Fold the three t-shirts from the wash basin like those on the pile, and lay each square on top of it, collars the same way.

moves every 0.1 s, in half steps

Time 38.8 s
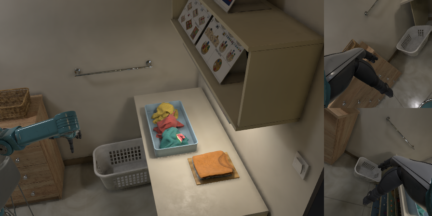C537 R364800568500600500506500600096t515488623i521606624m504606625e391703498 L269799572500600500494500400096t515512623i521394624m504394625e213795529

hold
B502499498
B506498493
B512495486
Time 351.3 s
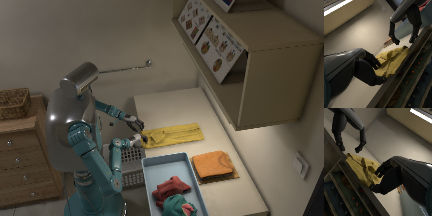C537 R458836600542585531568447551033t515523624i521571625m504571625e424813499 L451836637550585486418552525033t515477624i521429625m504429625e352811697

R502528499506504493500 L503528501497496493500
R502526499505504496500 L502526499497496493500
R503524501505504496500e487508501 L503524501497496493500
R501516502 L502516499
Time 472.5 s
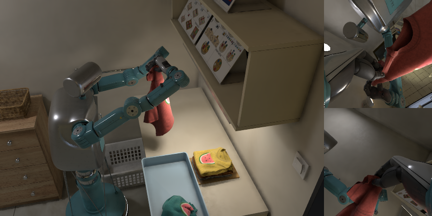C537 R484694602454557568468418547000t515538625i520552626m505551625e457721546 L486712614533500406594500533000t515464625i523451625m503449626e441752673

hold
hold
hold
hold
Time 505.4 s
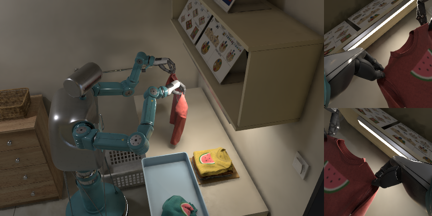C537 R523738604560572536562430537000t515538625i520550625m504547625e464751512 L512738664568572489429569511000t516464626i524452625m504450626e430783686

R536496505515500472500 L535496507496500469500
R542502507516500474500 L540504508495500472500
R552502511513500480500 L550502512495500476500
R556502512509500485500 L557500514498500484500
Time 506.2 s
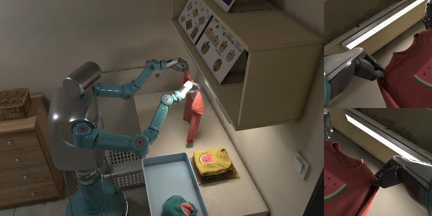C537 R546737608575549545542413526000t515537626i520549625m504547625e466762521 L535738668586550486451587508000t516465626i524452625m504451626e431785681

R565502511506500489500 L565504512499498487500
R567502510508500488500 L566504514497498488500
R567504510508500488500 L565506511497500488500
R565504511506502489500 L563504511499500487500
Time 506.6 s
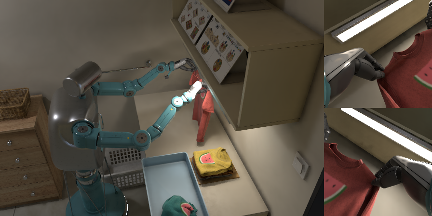C537 R560737610578541548535409521000t515537626i520549625m504547625e466763533 L549738671590542485459591507000t516465626i524452625m504451626e435777679

R555504508505502491500 L553502513498500490500e519448488
R543502506504502494500 L543502515498500490500
R542498502504502494500 L538502513499500492500
R528502506502500495500 L526500507500498494500
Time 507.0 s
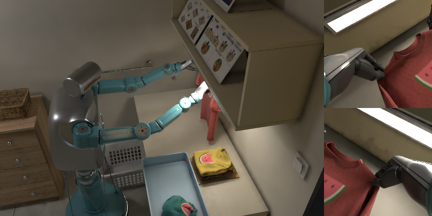C537 R571737612580535548530406518000t515537626i520549625m504547625e465760549 L559739674592536485465593505000t516465626i524452625m504451626e439766675

L513500499
hold
R501500497
hold
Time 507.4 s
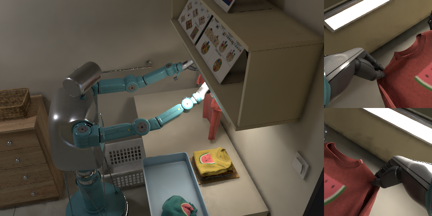C537 R572738612581534548529406518000t515537626i520549625m504547625e464758553 L561739674593534485466594505000t516465626i524452625m504451626e441764672

hold
hold
hold
hold
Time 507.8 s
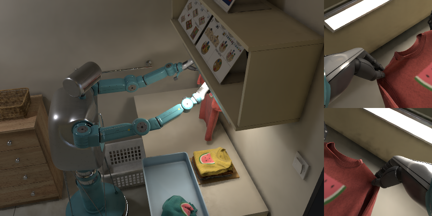C537 R572738613581534548529406518000t515537626i520549625m504547625e464758553 L561739674593534485466594505000t516465626i524452625m504451626e441764672

hold
hold
hold
R495512498501500502500 L491512499501500502500
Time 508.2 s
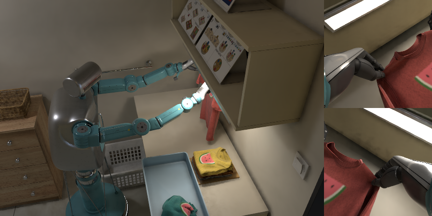C537 R572738613581534548529406518000t515537626i520549625m504547625e464758553 L560739674593534485466594505000t516465626i524452625m504451626e441764672

R486528497500500504500 L484524498500500504500
R478536494 L478530498500500506500
R474532493499500503500 L472528494
R465530493497500503500 L464528491501502504500e468546543
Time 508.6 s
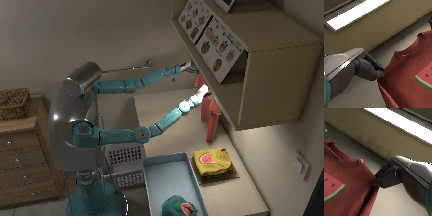C537 R568744611580536548531407518000t515537626i520549625m504547625e465768545 L556744673592537486463593506000t516465626i524452625m504451626e437773679

R458530493498500505500 L457528489500502504500
R454530493498500505500 L452526489500502504500
R454530493498500505500 L453526491500500504500
R455530495497500503500 L455528490500500504500
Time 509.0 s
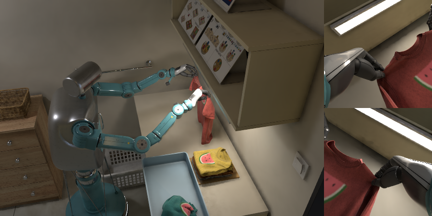C537 R560750610579540547534408520000t515537626i520549625m504547625e464776534 L548749671590540485461592507000t516465626i524452625m504451626e430785682

R456530492497498503500 L455530490500500504500
R456532492497498503500 L456532492500500506500
R458532491498500505500e489522463 L456532492
R458532493498500505500 L456534492501500504500
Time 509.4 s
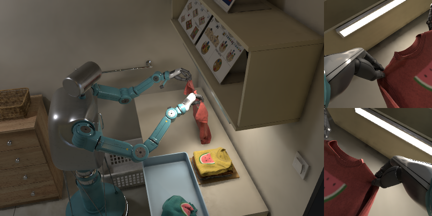C537 R549757608577543546537410522000t515537626i520549625m504547625e461783527 L537757669589544486457590507000t516465626i524452625m504451626e424796681

R458532491497500503500 L456534492502500506500
R458532491497500503500 L456532492500500506500
R458530491498500505500 L458532493500500504500
R461532494 L461532494500500504500
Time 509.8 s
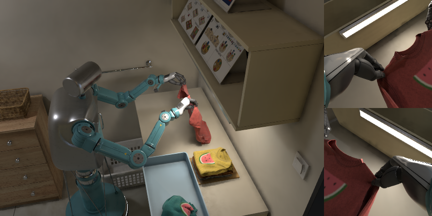C537 R540764606576546545540411523000t515537626i520549625m504547625e458788521 L528764668587547486454588507000t516465626i524452625m504451626e417805681

R465536495497500503500 L465534493
R469536493 L467534492501500504500
R468534491499500503500 L469534493501500504500
R467534494499498503500 L469534493
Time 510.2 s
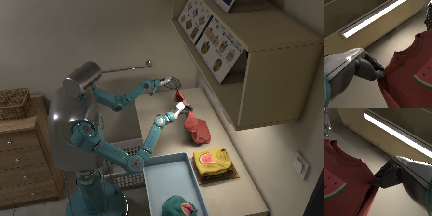C537 R534771605575548545541412524000t515537626i520549625m504547625e454794517 L522770666586549487452587508000t516465626i524452625m504451626e410811680

R465534495497500503500 L467534494500502504500
R465534495497500503500e482518481 L467534494
R465534495 L468534496501500504500
R465534495499500503500 L465534495
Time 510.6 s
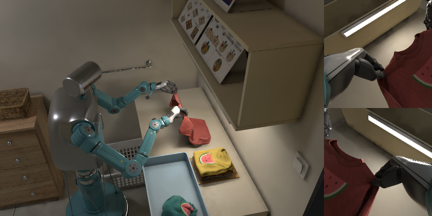C537 R526779604574550544543414526000t515537626i520550625m504547625e450799514 L514778665585551486450586508000t516465626i524452625m504451626e403816680

R467534494499500503500 L465534493501500502500
R467534494499500503500 L465532493500500504500
R470536495497500503500 L467532494
R468536496e481514484 L469534493
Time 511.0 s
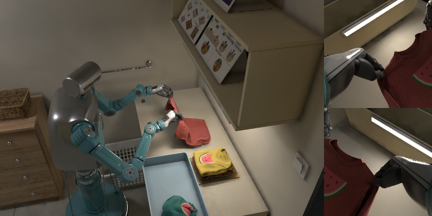C537 R519786603573552544545415527000t515537626i520550625m504547625e445804511 L507785664584553487448585508000t516465626i524452625m504451626e395820679

R467534494497500503500 L470536495501500504500
R467534494 L467536494
R466536496499500503500 L467536492500500504500
R468536496500500504500 L467536492
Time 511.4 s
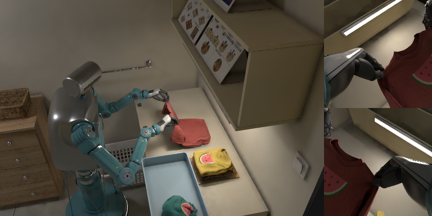C537 R512793602572554543547416528000t515537626i520550625m504547625e440808508 L500793662583555487446584509000t516465626i524452625m504451626e386824678

R468534496 L469534493501500504500
R467534494497500503500 L469534493501500504500
R467536494 L467534494
R469536493497500503500 L467536494500500504500
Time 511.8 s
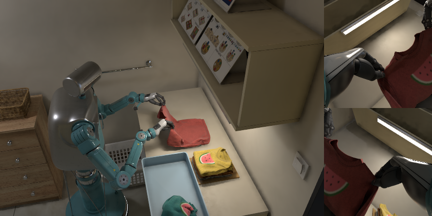C537 R506800600571556542548417529000t515537626i520550625m504547625e434812506 L494799661581557487444582509000t516465626i524452625m504451626e377826677

R469536493 L468536496
R469536493499500503500 L468536496501500504500
R465536495499500503500 L466536496501500504500
R465536495497500503500 L465534495
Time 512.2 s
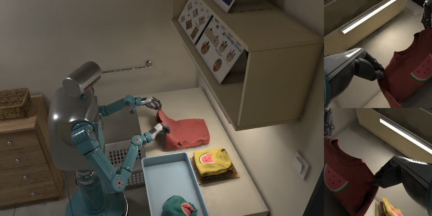C537 R498808599570558542550419529000t515537626i520550625m504547625e427815504 L486808660580559488442581509000t516465626i524452625m504451626e368827677

R467536494497500503500e475508486 L465534495500502504500
R465534493498500505500 L465534495
R463532493 L464534495501500504500
R463534493499500503500 L462534492501500504500
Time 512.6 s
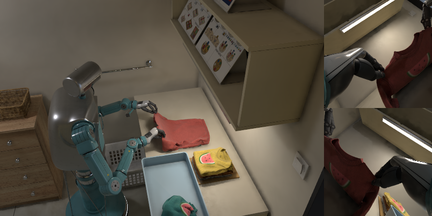C537 R492815598568561541552420531000t515538626i520550625m504547625e421817502 L479814659578561487440580510000t516465626i524452625m504451626e358826676

R463536493497500503500 L463534489500500504500
R462534492 L463536489500500504500
R462534492497500503500 L461536490500500504500
R463534493 L462534492501500504500
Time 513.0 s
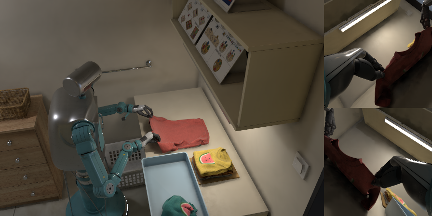C537 R483823596567563540554422532000t515538625i520550625m504547625e413820500 L470822656577563487438578510000t516465626i524452625m504451626e349825675

R463536493498500505500e471502488 L465534493501500504500
R462534492498500505500 L465532493500500506500
R462532492498500505500 L463530493500500506500
R460530492498498505500 L461530494500500506500
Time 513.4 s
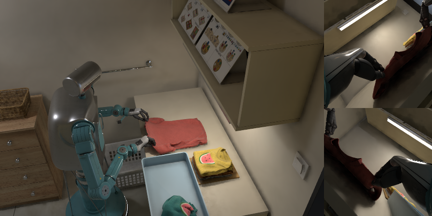C537 R476829594565565539556424533000t515538625i520550625m504547625e407820498 L464828655574566488435575510000t516465626i524452625m504451626e341822674

R461528494496500506500 L461530494500500506500
R463530493496500506500 L461528494500500506500
R465528493496500506500 L465524493502500506500
R476518494 L479516496
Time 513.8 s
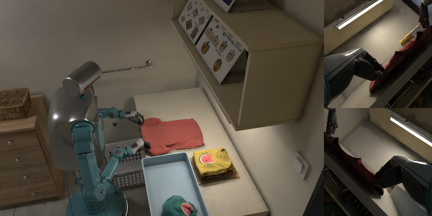C537 R467836593562569537559428535000t515538625i520550625m504547625e401820496 L455835654571569489432572511000t516465626i524452625m504451626e333819673

L492506497501500502500
hold
L500500500
hold
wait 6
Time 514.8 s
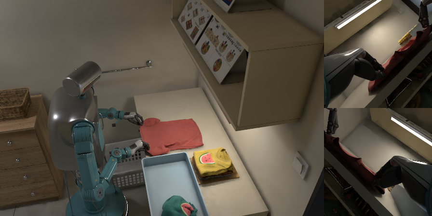C537 R466837593562569537560428535000t515538625i520550625m504547625e400820496 L454836653571570489431572511000t516465626i524452625m504451626e332818672

R492504497 L493506499
R487506494 L486510497
R483506494e494496490 L483512496
R483504494 L484510498
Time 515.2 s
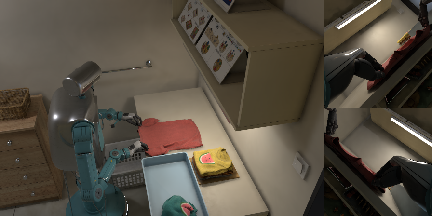C537 R463838592562569537559428535000t515538625i520550625m504547625e398820495 L451838653571570489431572511000t516465626i524452625m504451626e330817672

R483506496 L484510498
R484506498 L484508498
R486506497 L484508498
R488506498 L486506497
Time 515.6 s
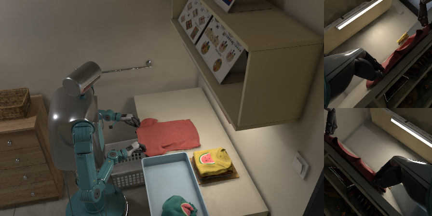C537 R460839591562569537560428535000t515538625i520550625m504547625e396820494 L448839652571570489431572511000t516465626i524452625m504451626e327815672

R493504499 L490504497
hold
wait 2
R497498499t502520493i500488495m500495497 L502498499t501479493i496510496m501506497
R495496498t501515495i501492497m500498498 L504498499499500498500t501484495i497506497m500503498
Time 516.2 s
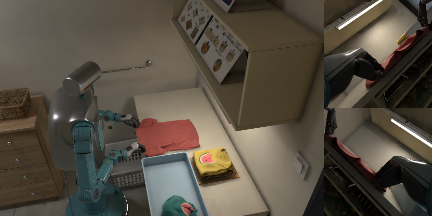C537 R459839591562569537560428535000t515538625i520550625m504547625e395820493 L447840652571570489431572511000t516465626i524452625m504451626e326815672

R492496497t501503498i502506501m500508500 L500496500t500495498i499495500m500494499
R491494495497498499500t500504499i501502500m501505500 L494494500t500495499i500495501m500496500
R488490492496496501500t500497499i500508499m501511500 L486488502501504502500t500500499i499489500m500491500
R487484488497492503500t500499500i499503499m500505501 L482484503500508504500t501496499i499492500m500497500
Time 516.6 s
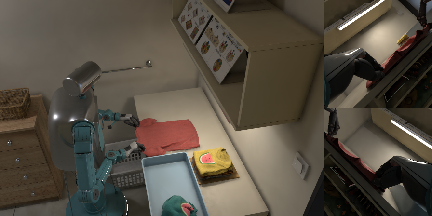C537 R457838590561570537559429537000t515539625i522555626m504553625e395818492 L446838652571569488431572512002t515464625i521447626m504445626e325813673

R485482489498490505500t500493499i499509498m500508500 L483482507500508504500t501502498i499485498m500493499
R487482488497490503500t500497500i500503500m500502500 L486484508502510506500t500500499i500496499m500499500
R493482488494484507500t500493500i500507500m500506500 L489482511504516509500t500507500i501495500m500495500
R500480489491478510500t500496500i500502501m500503500 L494480513505522513500i501500501
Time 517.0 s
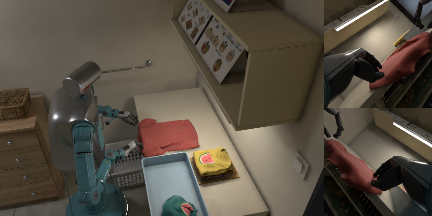C537 R454835588557572539559431542011t515534624i521561625m504560625e398813485 L443835653567572484430569517010t515464624i521438625m504441625e325808684

R505478491487474512500t500492500i500507500m500508500 L500480515506524515500t500510501i500494501m500491500
R505478491487474512500t500498500i500501500m500502500 L502478516506526515500t500503500i500499500m500497500
R505480491488476513500t500493500i500506500m500507500 L502478516506526515500t500507500i500494500m500494500
R505482491490478513500t500492500i500508500m500508500 L502480516506524515500t500508500i500492500m500492500
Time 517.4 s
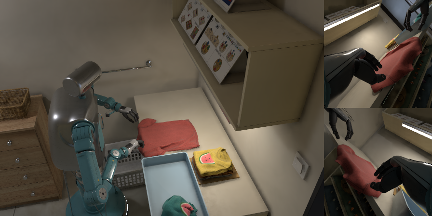C537 R455831586543580542555440558022t515528624i521565625m504565625e411803478 L442831656556580476427561532022t515471624i521435625m504434625e334795706

R504488494492484507500 L502488510504514509500t500508500e531458546
R501494497 Le500502500
Le484526476
Le484530470
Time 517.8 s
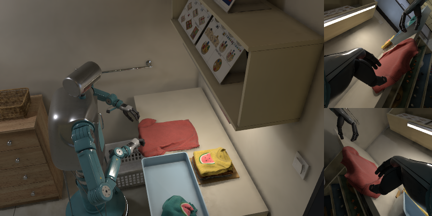C537 R455829585536584542552445566037t515521624i521573625m504573625e416798476 L442829658549583474427556540038t515479624i521427626m504426625e337792710

R502500499499498503500t500499500i500501500m500501500 L501500502501502502500t500501500i500499500e489526478
R506494498496490506500t500499500 L501494508503512507500t500501500e517484521
R511488496490480508500 L504490511507522512500
R518488497484472509500 L512490514512528513500
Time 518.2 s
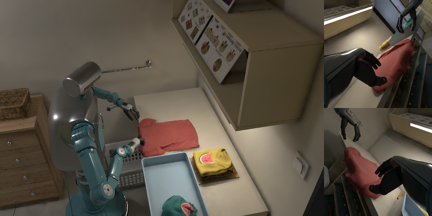C537 R456827584530586541549449571039t515520624i521574625m504574625e420794475 L442828659543586472428552547039t515480624i521426626m504426625e340789713

R523496499481468507500 L516496519514530514500
R528498500481468506500 L520498524516530513500
R529498501481468506500 L523498525515532511500
R529498501481468506500 L522498521515532511500
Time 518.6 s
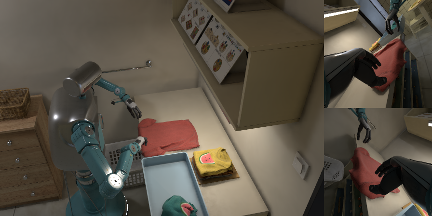C537 R460827584519592535535460585039t515520624i521574625m504574625e433781476 L445828663531591474435540565039t515480624i521426626m504426625e354777722

R529500501481468506500 L523500519515532511500
R529500501481468506500e560432530 L523500521515532511500
R529500501481468506500 L525498520515532511500
R529500501481468506500 L523500519516532513500
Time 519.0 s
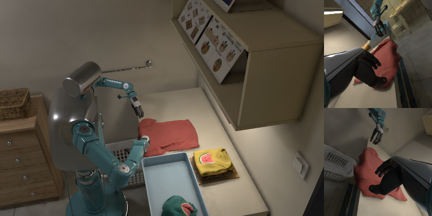C537 R466828584508597524512476596039t515520624i521574625m504574625e445768482 L450828668516596479452526584039t515480624i521426626m504426625e365786720

R529500503481468506500 L523500519518532512500
R527498504481466506500 L523500519517532510500
R524498506483470505500 L522500517515530509500
R512498504491482504500 L513500510509518507500
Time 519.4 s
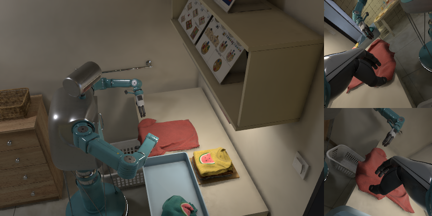C537 R471828584501599513493487599039t515520624i521574625m504574625e453765490 L454828671506599487469514594039t515480624i521426626m504426625e380790717

hold
R497500499500498500500
L500500500500500500500
hold
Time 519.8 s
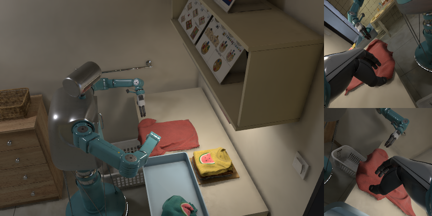C537 R472828584499599510487490599039t515520624i521574625m504574625e453765491 L454828672503599490474511596039t515480624i521426626m504426625e382791717

hold
R500510500 L499510498
R502524499 L499524498
R504536499e502510506 L500534496
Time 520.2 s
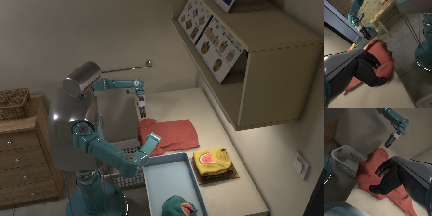C537 R472829584499599510487490599039t515520624i521574625m504574625e453766492 L454829672503599489474511596039t515480624i521426626m504426625e381791716

R503540497 L500538496
R503540497 L501538497501500502500
R503540497 L502538499
R504528499 L501530497
